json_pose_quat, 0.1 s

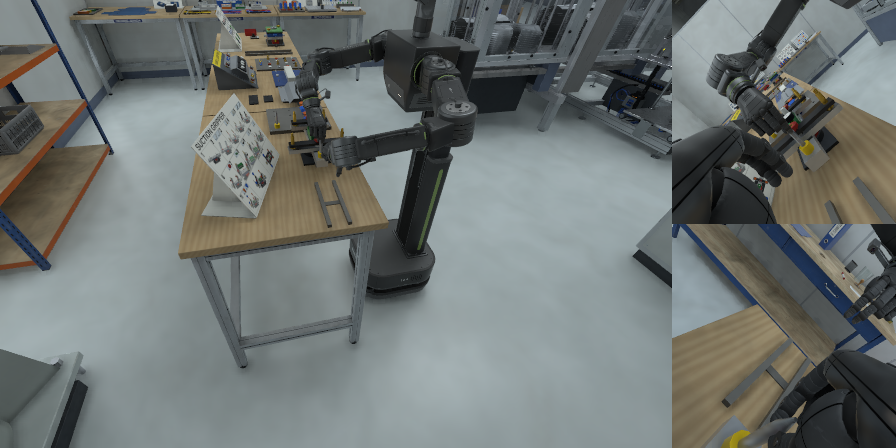R 445 114 1033, -1 1 -100, -14 99 1, 0, tips 8 33 104, 14 48 105, 6 37 64, -8 35 58, -18 33 51. L 446 356 1070, -1 -34 -94, -1 94 -34, 52, tips 13 -7 105, 20 -71 106, 6 -72 105, -9 -34 55, -18 -33 50. Base. Camera 655 1177 1595, -19 -71 -67, -97 24 2
{"right": {"position": [0.445, 0.114, 1.033], "rotation": [0.003, 0.070, -0.998, -0.005], "gripper": 0.000, "thumb": [0.008, 0.033, 0.104], "index": [0.014, 0.048, 0.105], "middle": [0.006, 0.037, 0.064], "ring": [-0.008, 0.035, 0.058], "little": [-0.018, 0.033, 0.051]}, "left": {"position": [0.446, 0.356, 1.070], "rotation": [0.003, 0.002, -0.985, 0.173], "gripper": 0.052, "thumb": [0.013, -0.007, 0.105], "index": [0.020, -0.071, 0.106], "middle": [0.006, -0.072, 0.105], "ring": [-0.009, -0.034, 0.055], "little": [-0.018, -0.033, 0.050]}, "base": [0.000, 0.000, 0.000]}

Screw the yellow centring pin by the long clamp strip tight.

{"right": {"position": [0.445, 0.113, 1.033], "gripper": 0.003, "thumb": [0.012, 0.026, 0.104], "index": [0.013, 0.053, 0.105], "middle": [0.006, 0.038, 0.063]}, "left": {"position": [0.445, 0.355, 1.070], "index": [0.020, -0.072, 0.106], "ring": [-0.009, -0.034, 0.056], "little": [-0.017, -0.033, 0.050]}, "base": [0.000, 0.000, -0.001]}
